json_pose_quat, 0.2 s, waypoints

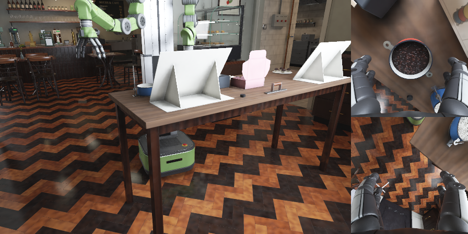R 409 -535 1052, 0 0 -100, 67 74 0, 126, tips 18 -74 147, 18 74 147, -18 74 147, -18 -74 147. L 437 35 908, 0 0 -100, 85 -53 0, 126, tips 18 86 139, 18 -86 139, -18 -86 139, -18 86 139. Base. Camera 1781 -541 1160, -88 32 -34, 34 94 -2
{"right": {"position": [0.409, -0.535, 1.052], "rotation": [0.002, 0.362, 0.932, 0.000], "gripper": 0.126, "thumb": [0.018, -0.074, 0.147], "index": [0.018, 0.074, 0.147], "middle": [-0.018, 0.074, 0.147], "ring": [-0.018, -0.074, 0.147]}, "left": {"position": [0.437, 0.035, 0.908], "rotation": [0.000, 0.874, 0.486, 0.001], "gripper": 0.126, "thumb": [0.018, 0.086, 0.139], "index": [0.018, -0.086, 0.139], "middle": [-0.018, -0.086, 0.139], "ring": [-0.018, 0.086, 0.139]}, "base": [0.000, 0.000, 0.000]}

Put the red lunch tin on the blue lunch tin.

{"right": {"rotation": [0.002, 0.362, 0.932, 0.001]}, "left": {"position": [0.432, 0.024, 0.894]}}
